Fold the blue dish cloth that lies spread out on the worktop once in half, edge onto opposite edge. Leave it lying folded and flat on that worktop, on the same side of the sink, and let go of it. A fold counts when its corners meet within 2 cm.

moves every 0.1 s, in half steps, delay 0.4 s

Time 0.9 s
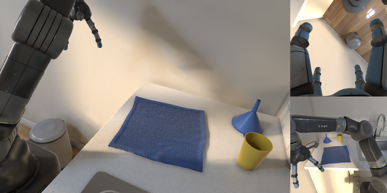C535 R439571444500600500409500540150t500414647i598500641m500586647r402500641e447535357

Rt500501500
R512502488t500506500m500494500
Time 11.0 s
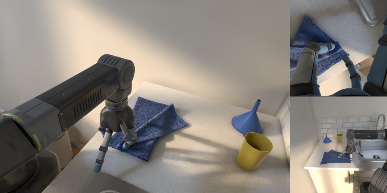C535 R486619353500600500407501536032t500476647i614500629m500524647r386500629e437562276

R497456507
R515442515e514484519
R546438530
R573444548
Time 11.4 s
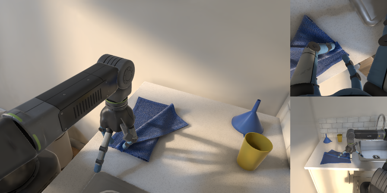C535 R486619353500600500407500536033t500475647i614500629m500524647r386500629e437562276

R594462561
R601478569e581486582
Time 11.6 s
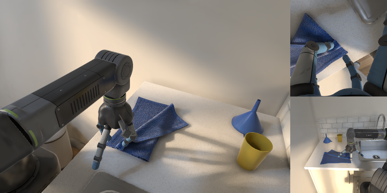C535 R485615354501600500407501536039t500472647i614500629m500527647r386500629e436560277

R605494570e582500584
R605502570e581510586
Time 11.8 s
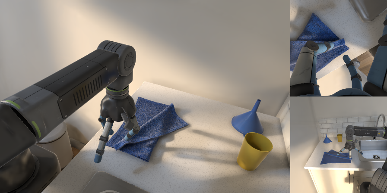C535 R488610356500600500407501536040t500472647i614500629m500528647r386500629e439559280

R606508568
R608510569
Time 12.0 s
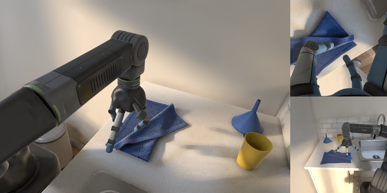C535 R496606361500600500407500536040t500472647i614500629m500528647r386500629e445556286

R608514569
R603514569
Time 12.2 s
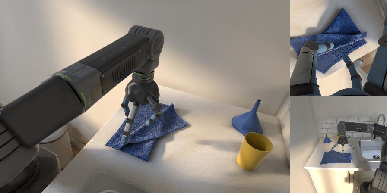C535 R505604367500600500407500536040t500472647i614500629m500528647r386500629e453555294

R588514559
R568510546
